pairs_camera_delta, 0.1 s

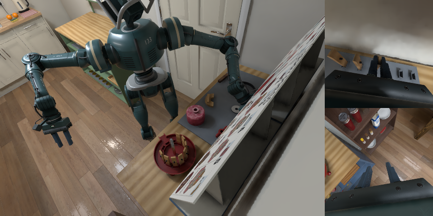R -464 170 800, 21 92 34, -98 21 4, 40. L 498 58 839, 65 76 5, -69 62 -36, 9. Base. Camera 1701, -16 -63 -76

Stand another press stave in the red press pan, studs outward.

R: position x=+0 y=+0 z=+0 | L: position x=-14 y=-19 z=-4 rotation rx=+0.0 ry=-0.1 rz=-0.1 grip=-9 | base forward=+0 left=+0 turn_left=+0.0
